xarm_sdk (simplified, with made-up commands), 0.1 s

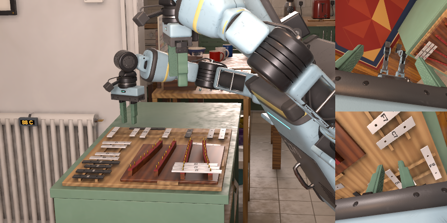R 534 -510 94, -1 1 -100, 77 -64 -1, 30. L 470 146 366, 0 0 -100, 0 -100 0, 110. Base. Camera 679 1368 600, -14 -96 -25, -99 16 -3
right.set_servo_cartesian([534.3, -510.0, 93.5, -179.4, 0.1, 50.3])
right.set_gripper_position(232)
left.set_servo_cartesian([470.5, 145.7, 365.7, 179.9, 0.0, -0.1])
left.set_gripper_position(850)
base.move(0.0, 0.0, 0.0)

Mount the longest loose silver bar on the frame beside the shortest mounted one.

right.set_servo_cartesian([558.5, -561.0, 88.5, -179.8, 0.4, 60.8])
left.set_servo_cartesian([470.6, 145.9, 365.5, 179.9, 0.1, -0.1])
base.move(-0.1, -0.2, 0.0)
